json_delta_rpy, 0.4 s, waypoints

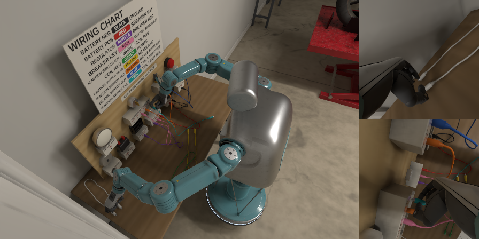R 611 82 1029, 46 79 -42, -13 -40 -91, 0, tips 14 36 105, 19 56 108, 6 45 62. L 514 593 834, -5 0 -100, -14 -99 0, 10, tips 18 -29 106, 18 -65 108, 6 -44 74. Base. Camera 15 678 1927, 35 -52 -78, -87 -49 -6

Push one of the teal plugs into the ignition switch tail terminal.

{"right": {"position": {"x": 7.6, "y": 0.1, "z": -0.8}, "rotation": {"roll": -0.1, "pitch": -0.3, "yaw": -0.7}, "thumb": {"thumb_x": 2.2, "thumb_y": 6.3, "thumb_z": -3.2}, "index": {"index_x": 1.7, "index_y": -8.3, "index_z": -4.6}, "middle": {"middle_x": 0.0, "middle_y": 0.0, "middle_z": 0.1}}, "left": {"position": {"x": 0.1, "y": 0.2, "z": -0.2}, "thumb": {"thumb_x": 0.0, "thumb_y": 0.3, "thumb_z": 0.1}, "index": {"index_x": 0.5, "index_y": 0.5, "index_z": -0.5}, "middle": {"middle_x": 0.0, "middle_y": -0.1, "middle_z": 0.2}}}
